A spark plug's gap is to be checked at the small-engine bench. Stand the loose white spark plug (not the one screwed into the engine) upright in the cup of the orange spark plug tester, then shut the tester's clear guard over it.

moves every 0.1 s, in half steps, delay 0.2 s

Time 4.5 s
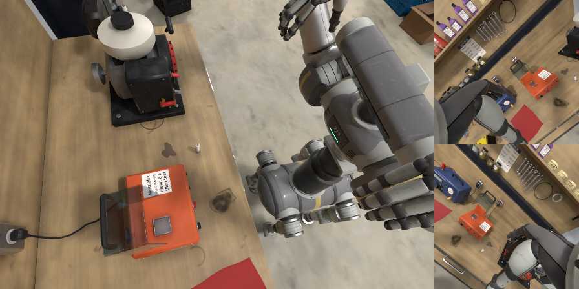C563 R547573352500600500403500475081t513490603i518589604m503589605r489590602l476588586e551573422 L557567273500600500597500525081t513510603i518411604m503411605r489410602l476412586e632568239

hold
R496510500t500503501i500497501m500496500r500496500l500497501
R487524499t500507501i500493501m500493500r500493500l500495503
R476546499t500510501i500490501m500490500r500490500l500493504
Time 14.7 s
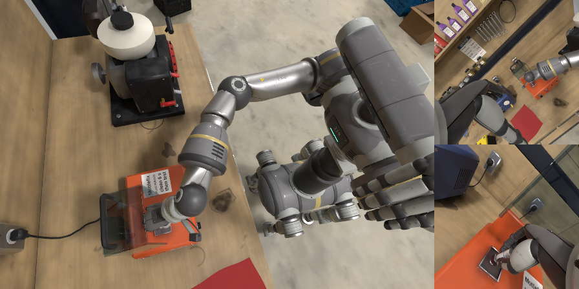C563 R465673273496600501403496474011t513527605i518549606m503550606r490543602l477545592e516626354 L557567273500600500597500525081t513510603i518411604m503411605r489410602l476412586e632568239

Rt500491499i500511499m500511499r500515500l500513500
Rt500491500i500510500m500510500r500511500l500515500
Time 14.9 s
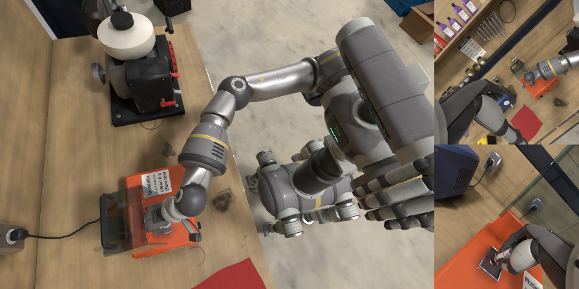C563 R465673273496600501403496474014t513525605i518551606m503552606r490545602l477547592e516626354 L557567273500600500597500525081t513510603i518411604m503411605r489410602l476412586e632568239

Rt500495500r500508500
Rm500502500r500507500l501507500
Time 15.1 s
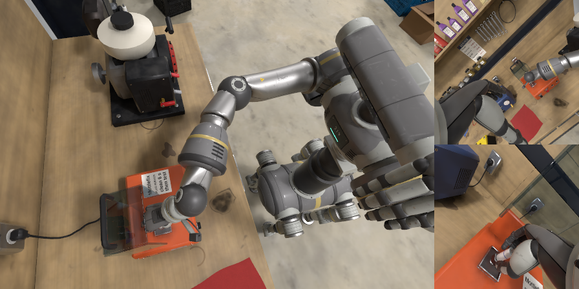C563 R465673273496600501403496474026t513520604i518558605m503559605r490554602l476554592e516626354 L557567273500600500597500525081t513510603i518411604m503411605r489410602l476412586e632568239

Rr500505500
hold
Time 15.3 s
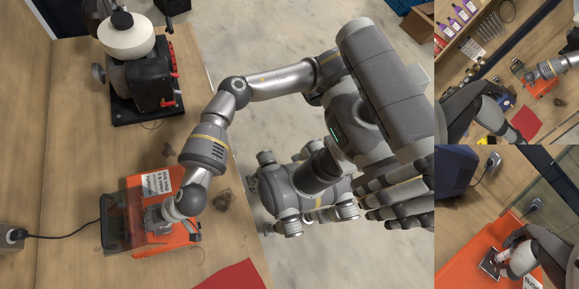C563 R465673273496600501403496474033t513517604i518562605m503562605r490558602l476562592e516626354 L557567273500600500597500525081t513510603i518411604m503411605r489410602l476412586e632568239

R500496500
R500478500
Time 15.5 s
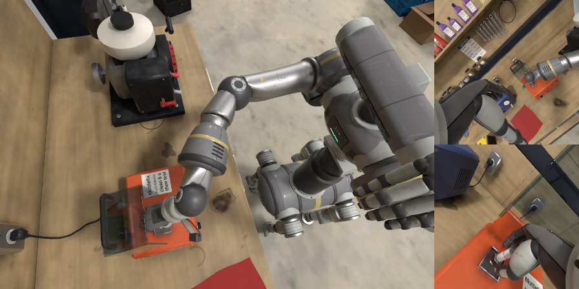C563 R465673273496600501403496474033t513517604i518562605m503562605r490562602l477564592e516626354 L557567273500600500597500525081t513510603i518411604m503411605r489410602l476412586e632568239

R500456500
R501440502
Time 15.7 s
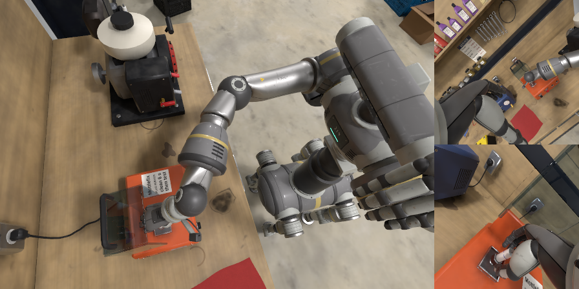C563 R465673273496600501403497474033t513516604i518562605m503562605r490562602l477564592e516625354 L557567273500600500597500525081t513510603i518411604m503411605r489410602l476412586e632568239

R508436502
R525434506499500506500
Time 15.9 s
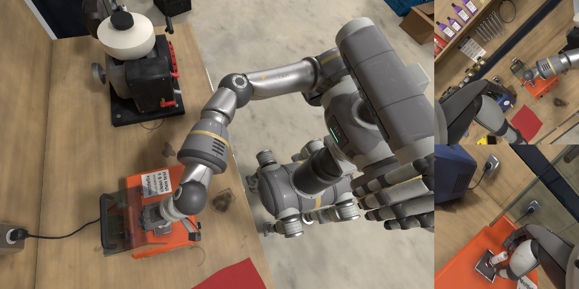C563 R465667273496600501403496474033t513516604i518562605m503562605r490562602l477564592e516623355 L557567273500600500597500525081t513510603i518411604m503411605r489410602l476412586e632568239

R545434512497500511500
R559430515497500514500
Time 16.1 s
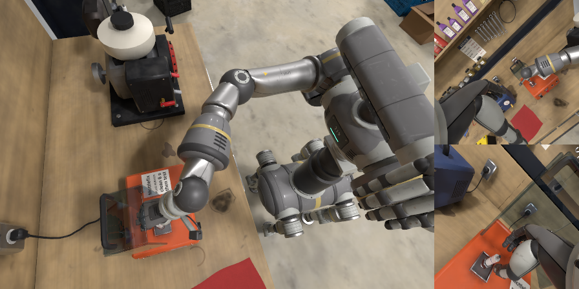C563 R467660273495600501403496474033t513516604i518562605m503562605r490562602l477564592e517620355 L557567273500600500597500525081t513510603i518411604m503411605r489410602l476412586e632568239

R562422516495500515500
R547412511493500516500
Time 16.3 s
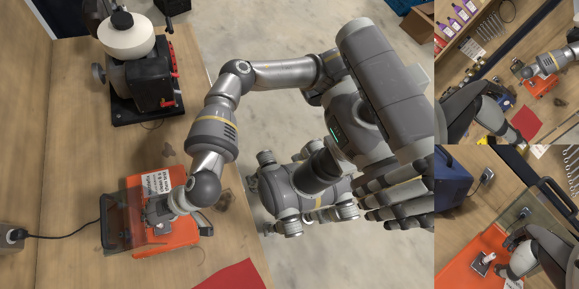C563 R472653275490600500404491474033t513516604i518562605m503562605r490562602l477564592e516615358 L557567273500600500597500525081t513510603i518411604m503411605r489410602l476412586e632568239

R528404506493500516500
R511398503495500518500
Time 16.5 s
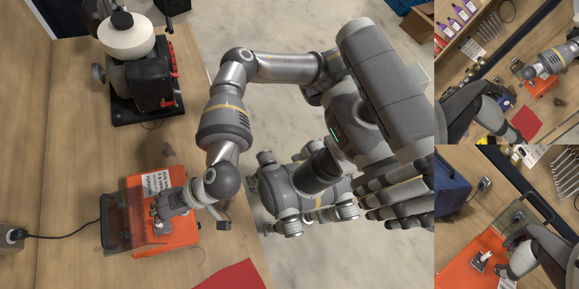C563 R478644276484599498405484474033t513516604i518562605m503562605r490562602l477564592e517609362 L558567273500600500597500525081t513510603i518411604m503411605r489410602l476412586e632568239

R499398498495500518500
R484400493493500519500
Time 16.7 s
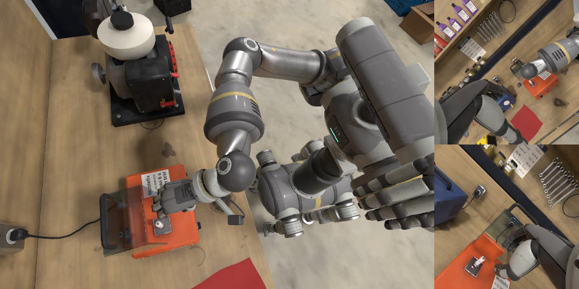C563 R480633277478597495406478475033t513516604i518562605m503562605r490562602l477564592e518603364 L557567273500600500597500525081t513510603i518411604m503411605r489410602l476412586e632568239

R468410490494500520500
R443432484496498517500
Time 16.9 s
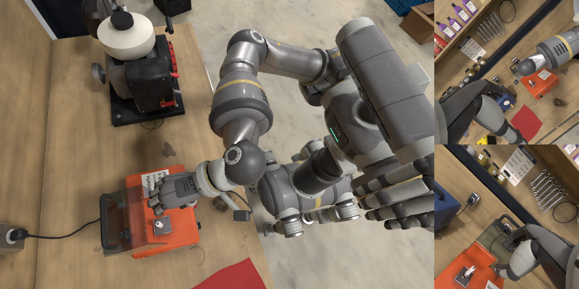C563 R479622276471596493408471476033t513516604i518562605m503562605r490562602l477564592e520598365 L557567273500600500597500525081t513510603i518411604m503411605r489410602l476412586e632568239

R421458476496498509500
R412484473497500507500
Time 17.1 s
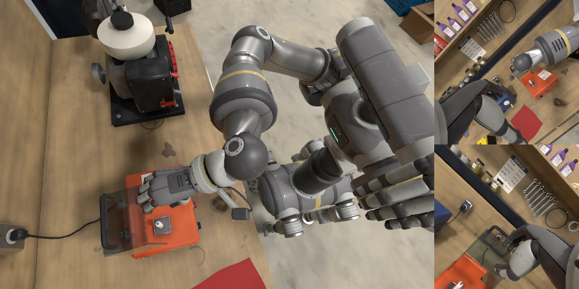C563 R475612275464593491410463476033t513516604i518562605m503562605r490562602l477564592e523595363 L558567273500600500597500525081t513510603i518411604m503411605r489410602l476412586e632568239

R415500473497500507500
R431514480499500506500
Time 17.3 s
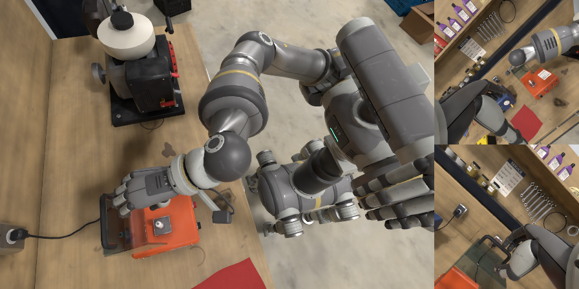C563 R466609272462592490411461476033t513516604i518562605m503562605r490562602l477564592e524595359 L557567273500600500597500525081t513510603i518411604m503411605r489410602l476412586e632568239

R448522485
R465532489499500503500
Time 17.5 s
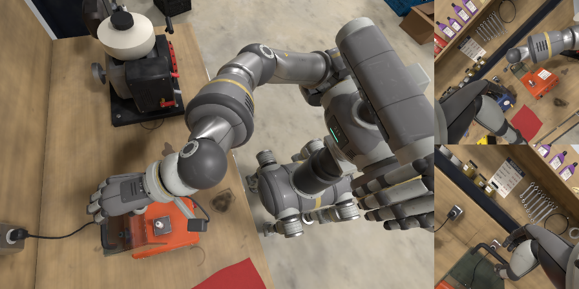C563 R457609270460591489412459476033t513516604i518562605m503562605r490562602l477564592e525598353 L557567273500600500597500525081t513510603i518411604m503411605r489410602l476412586e632568239

R473538491
R480538494
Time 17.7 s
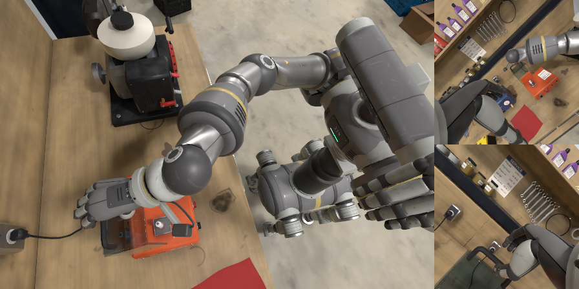C563 R452612268460591489412458476033t513516604i518562605m503562605r490562602l477564592e525601348 L557567273500600500597500525081t513510603i518411604m503411605r489410602l476412586e632568239

R485532495
R492520498
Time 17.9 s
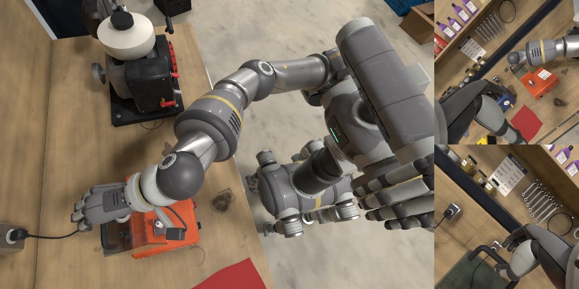C563 R449616268459591489412458476033t513516604i518562605m503562605r490562602l477564592e525604346 L557567273500600500597500525081t513510603i518411604m503411605r489410602l476412586e632568239

hold
hold
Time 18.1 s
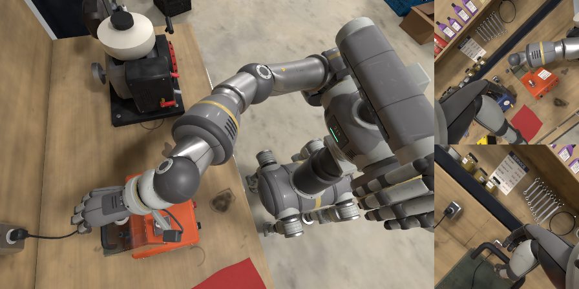C563 R448619267459591489412458476033t513516604i518562605m503562605r490562602l477564592e525606346 L557567273500600500597500525081t513510603i518411604m503411605r489410602l476412586e632568239

hold
Rt500503500i499496500m500497500r500496500l500498500
Rt500505500i499495500m500495500r500494500l500496500
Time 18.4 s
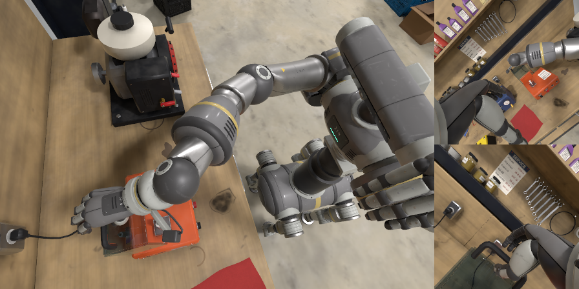C563 R448619267459591489413458476033t513516604i518562605m503562605r490562602l477564592e525606346 L557567273500600500597500525081t513510603i518411604m503411605r489410602l476412586e632568239

Ri500495500m500495500
Rt499504500i500495500m500495500r500494500l500496500
Rt499503500i500495500m500495500r500494500l500496500
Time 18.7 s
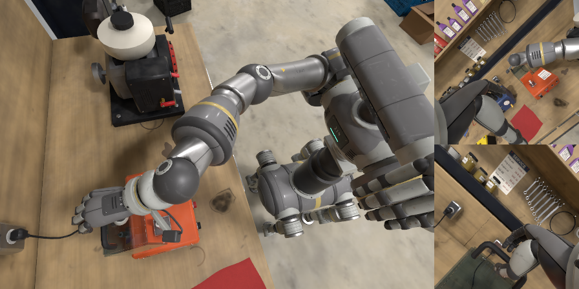C563 R448619267459591489413458476028t513519604i517559605m503560605r490559602l477562592e525606346 L557567273500600500597500525081t513510603i518411604m503411605r489410602l476412586e632568239

Rt500503500i500495500m500495500r500494500l500496500
Rt500503500i500494500m500495500r500494500l500495500
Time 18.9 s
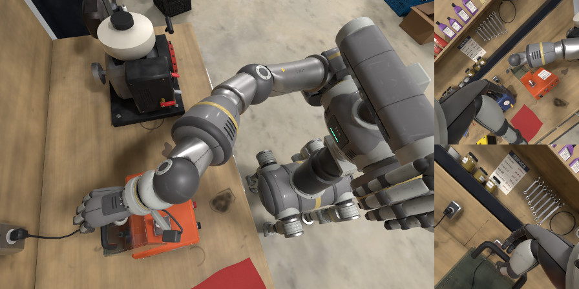C563 R448619267459591489413458476023t513521604i518556605m503557605r490556602l477560592e525606346 L557567273500600500597500525081t513510603i518411604m503411605r489410602l476412586e632568239

Rt500504500i500494500m500495500r500494500l500495500
Ri500494500m500495500r500494500l500494500
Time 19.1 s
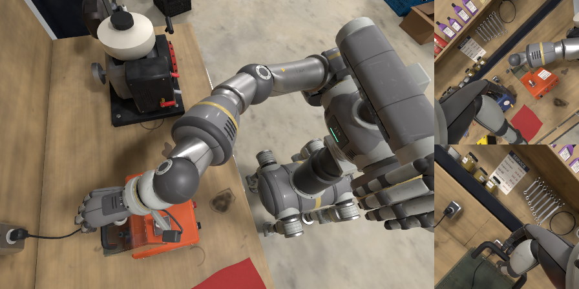C563 R448619267459591489413458476018t512523604i518553605m503554605r490552603l477557592e525606346 L557567273500600500597500525081t513510603i518411604m503411605r489410602l476412586e632568239

Rt500504500i500494500m500495500r500494500l500494500
Rt500499500i500494500m500495500r500499499l500494500
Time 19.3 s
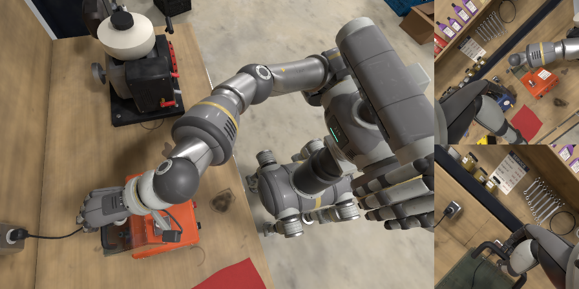C563 R448619267459591489413458476013t513525604i518550606m503551605r490548603l477554592e525606346 L557567273500600500597500525081t513510603i518411604m503411605r489410602l476412586e632568239

Rm500495500l500494500
R508500502t500505499i500497499m500500499r500498499l500493500
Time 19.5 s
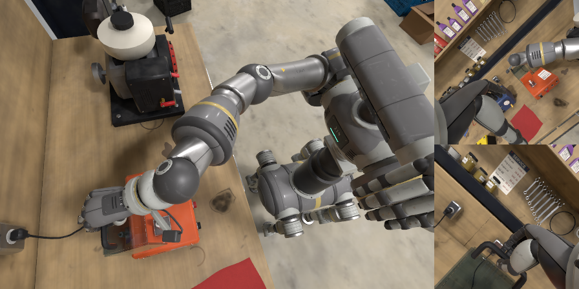C563 R448619267459591489413458476009t513526604i518546606m503547605r489546603l477550592e525606346 L557567273500600500597500525081t513510603i518411604m503411605r489410602l476412586e632568239

R523502507499500503500t501514497i499495498m500499499r500499500
R543506513499500506500t502520494i499492496m500498498r500498499
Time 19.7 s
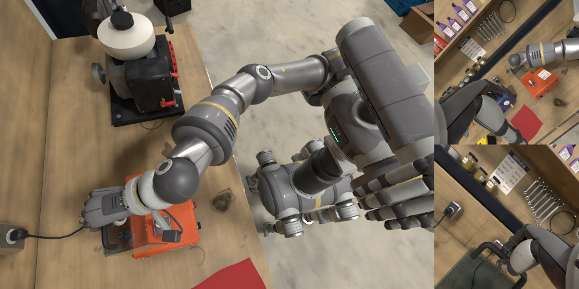C563 R448619267459591489413458476008t513524605i518544606m503544605r489546602l477547592e525606346 L557567273500600500597500525081t513510603i518411604m503411605r489410602l476412586e632568239

R564510519497500507500t502519493i499491496r501497499l501498499e476486560
R578520522496500509500t502519493i500490496m500496498l501497499e478490563
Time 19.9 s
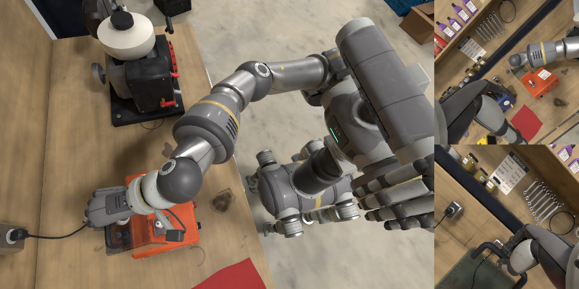C563 R450620268458590489413457476005t512526604i518543606m503545605r489545602l476543592e523605349 L557567273500600500597500525081t513510603i518411604m503411605r489410602l476412586e632568239

R586532524496500509500e482492558
R586544524496500509500i499491497l500498499
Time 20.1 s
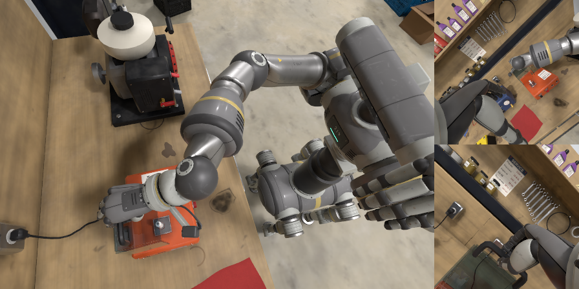C563 R457621270456589488414454477003t513528604i517542605m503544604r489545602l477543592e521603356 L557567273500600500597500525081t513510603i518411604m503411605r489410602l476412586e632568239

R582556522496502509500i498492497m501498499
R574566520495502510500l500499500
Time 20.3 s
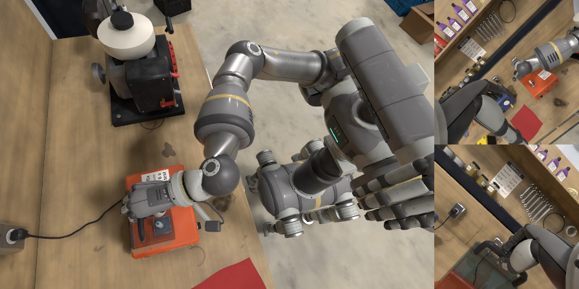C563 R466624272452587487416450477003t513527605i519542605m503543604r490544602l477542592e519602362 L557567273500600500597500525081t513510603i518411604m503411605r489410602l476412586e632568239

R567576520495500510500
R556582517496500509500
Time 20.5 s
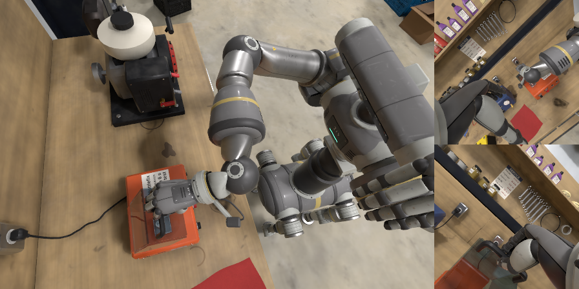C563 R474630274448585487418447478003t513527605i518542605m503543604r490544602l477542592e518603366 L557567273500600500597500525081t513510603i518411604m503411605r489410602l476412586e632569239

R543584513496500509500
R533582508496500509500
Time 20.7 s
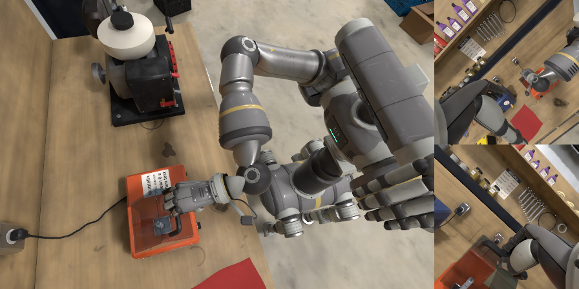C563 R481638276444582485421442479002t513527605i518541605m504543604r490543602l477542592e517605367 L557567273500600500597500525081t513510603i518411604m503411605r489410602l476412586e632569239

R523580507497500507500
R514570503496500505500
